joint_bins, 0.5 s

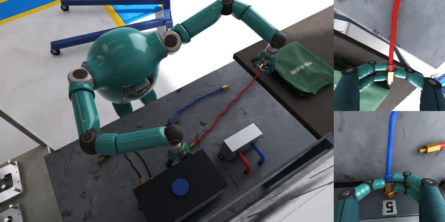R joints 117 41 -71 82 86 -89 -23, 587 -21 42, 16 3 -99, 0 100 3, 10, tips 0 -16 129, 12 10 130, -12 12 130. L joints 85 117 -73 85 107 -85 18, 367 636 35, -13 7 -99, -88 -46 9, 10, tips 0 16 129, 12 -10 130, -12 -12 130. Torso joints 370. Base. Camera 848 -189 998, -47 22 -86, 51 86 -5

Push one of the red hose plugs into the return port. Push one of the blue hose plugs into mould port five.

128 129 129 131 128 127 130 0 128 118 134 128 135 133 128 135 132 128 128 128 128 128 128 128 0 128 128 128 128 128 128 128 128 128 128 128 128 128
